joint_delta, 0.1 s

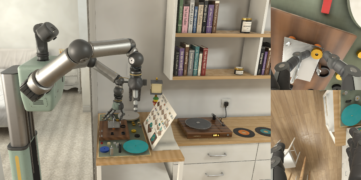R joints 132 25 -121 86 -84 38 52, 571 -198 453, 0 0 -100, 0 100 0, 126, tips 0 -75 145, 23 74 147, 0 74 147, -23 74 147. L joints 84 65 -111 96 -66 -3 -42, 458 418 78, -5 -2 -100, 95 30 -5, 24, tips 0 23 145, 23 -101 130, 0 -18 146, -23 -103 129. Torso joints 831. Base. Camera 519 -1475 954, 4 95 -32, 100 -3 2

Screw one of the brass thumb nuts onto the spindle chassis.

R501500500499499501499500 L530489457508511493248480t500490497i500506505m500514495r500506505 B500500500
